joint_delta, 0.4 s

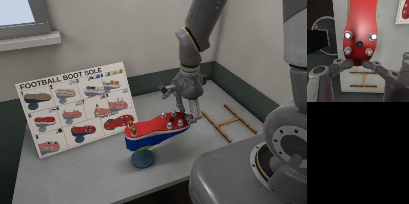R joints -14 16 -11 136 -2 33 -10, 422 26 173, 0 0 -100, 100 -1 0, 23, tips 0 -24 158, 30 124 158, 0 22 160, -30 124 158. Torso joints 808. Base. Camera -78 331 656, 76 -28 -59, -36 -93 -2

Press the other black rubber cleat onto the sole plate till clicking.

R489442489490453578503501t500500500i500500500m500500500r500500500 B500500500
